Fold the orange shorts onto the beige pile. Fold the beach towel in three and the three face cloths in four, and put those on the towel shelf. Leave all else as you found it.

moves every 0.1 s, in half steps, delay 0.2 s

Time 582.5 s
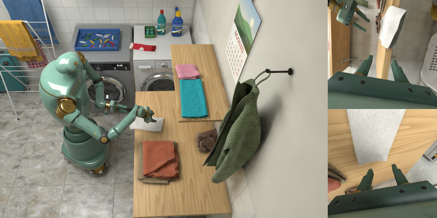C552 R493875519551579533476476594056e407864467 L437895554597513479488599509057e367895631

R458500491523524499500 L494506490497502503500
R458502491523524499505 L493506488498502505503
R457500490523522499500 L495506487498502505500
R457498490522522500503 L495506487497500503504
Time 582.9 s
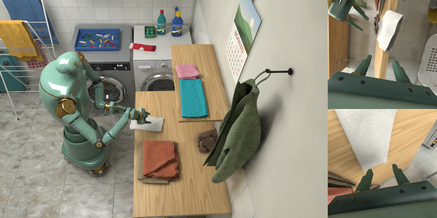C552 R485875517557574536490462592056e400870463 L436896551597515478486599507060e367895630

R456500492522524500500 L495506487497500503500
R458500491523524499500 L494506490497502503503
R459500491523522499500e450530495 L494506490497502503500
R458500491523522499505 L494506490
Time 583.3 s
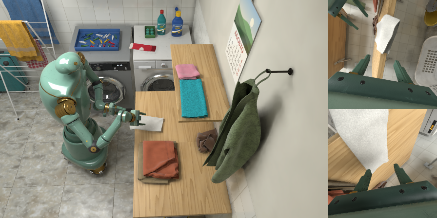C552 R476875515564567537506447585064e390875458 L435897549596517478483598505067e366896627

R460508497523520497500 L497506488499500503500
R459516500524518495503 L498506490501500502504
R458520502526516494500 L499506492
R456518503526516494503 L500506494500500500500
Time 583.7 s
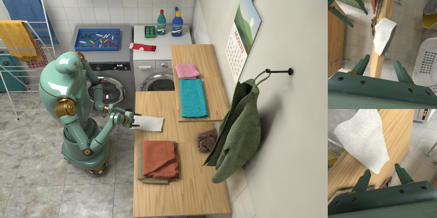C552 R467876513571560538518433572069e379882457 L434899546595519476482598504070e365896626

R456518503526516494500e416538526 L500504494
R456518503526516494500e412536534 L500504494500500500504e507498497
R456518503526516494500e408528538 L499504492
R456518503525516492505e404520540 L499504492
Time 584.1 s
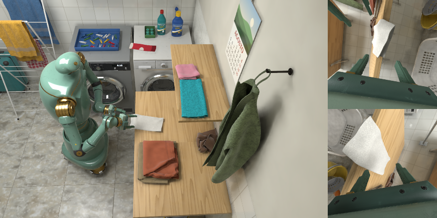C552 R457880514578548539523419553075e357891462 L434900544595519477481598504078e366897624

R455520501525516492500e401514543 L498506494
R455522501526516494504e401508547 L500506494500500500503
R460538503523514493500 L500504494
R470554506520512492503 L500504496
